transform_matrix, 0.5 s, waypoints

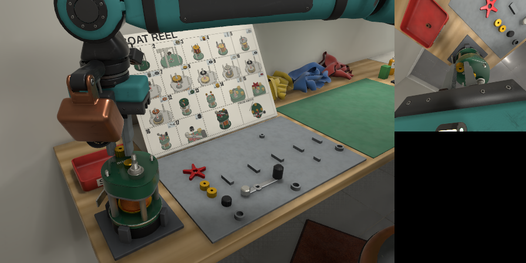R 834 293 137, 0 0 -100, -98 -22 0, 19. Camera 578 667 409, 26 -83 -49, -96 -29 -2
matrix: 0.216 -0.976 -0.003 0.834 -0.976 -0.216 -0.004 0.293 0.003 0.004 -1.000 0.137; gripper: 0.019

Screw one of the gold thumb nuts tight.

matrix: -0.839 -0.544 -0.001 0.834 -0.544 0.839 0.004 0.293 -0.001 0.004 -1.000 0.138; gripper: 0.014
